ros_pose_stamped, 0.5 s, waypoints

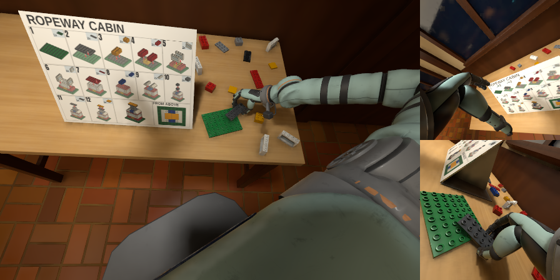R 416 -377 715, 4 18 -98, 96 28 9, 29, tips 13 17 105, 17 59 106, 3 59 106. L 468 3 1179, 0 0 -100, -100 0 0, 81, tips 13 10 103, 18 -89 104, 3 -90 105. Base. Head -30 55. Camera 158 -38 1274, 32 -29 -90, -49 -87 10
right_pose: {position: {x: 0.4162, y: -0.3770, z: 0.7150}, orientation: {x: -0.593, y: -0.800, z: -0.085, w: 0.040}}
right_gripper: {position: 0.0292}
right_thumb: {thumb_x: 0.0127, thumb_y: 0.0173, thumb_z: 0.1048}
right_index: {index_x: 0.0175, index_y: 0.0591, index_z: 0.1060}
right_middle: {middle_x: 0.0034, middle_y: 0.0591, middle_z: 0.1055}
left_pose: {position: {x: 0.4679, y: 0.0030, z: 1.1786}, orientation: {x: -0.707, y: 0.707, z: 0.000, w: 0.001}}
left_gripper: {position: 0.0806}
left_thumb: {thumb_x: 0.0127, thumb_y: 0.0103, thumb_z: 0.1033}
left_index: {index_x: 0.0178, index_y: -0.0890, index_z: 0.1043}
left_middle: {middle_x: 0.0034, middle_y: -0.0895, middle_z: 0.1052}
base: {forward: 0.0000, left: 0.0000, turn_left: 0.000}
head: {pan: -0.524, tilt: 0.960}

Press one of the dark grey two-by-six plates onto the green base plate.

right_pose: {position: {x: 0.4159, y: -0.3772, z: 0.7145}, orientation: {x: -0.593, y: -0.800, z: -0.084, w: 0.040}}
right_gripper: {position: 0.0121}
right_thumb: {thumb_x: 0.0137, thumb_y: 0.0353, thumb_z: 0.0998}
right_index: {index_x: 0.0175, index_y: 0.0466, index_z: 0.1019}
right_middle: {middle_x: 0.0034, middle_y: 0.0541, middle_z: 0.1035}
left_pose: {position: {x: 0.4679, y: 0.0029, z: 1.1786}, orientation: {x: -0.707, y: 0.707, z: 0.000, w: 0.001}}
head: {pan: -0.522, tilt: 0.959}
